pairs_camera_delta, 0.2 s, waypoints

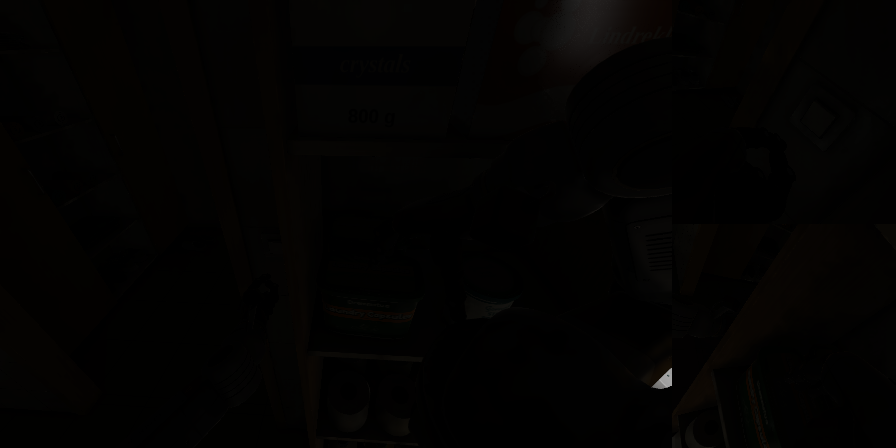R 94 72 337, 0 83 55, -66 -41 62, 96, tips 15 -12 123, 21 106 124, 4 106 125, -13 107 122, -28 104 102. L -122 162 641, 58 -5 82, 78 34 -53, 0, tips 33 -78 94, 29 -110 122, 5 -40 64, -10 -37 59, -22 -37 54. Camera 1664, 0 -83 -56

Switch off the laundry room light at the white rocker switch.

R: position x=+0 y=+0 z=+0 rotation rx=-0.1 ry=+0.0 rz=+0.0 | L: position x=+0 y=+1 z=-2 thumb thumb_x=+0 thumb_y=+0 thumb_z=+0 index index_x=+0 index_y=+0 index_z=+0 middle middle_x=+0 middle_y=+0 middle_z=+1 ring ring_x=+0 ring_y=+0 ring_z=+0 little little_x=+0 little_y=+0 little_z=+0
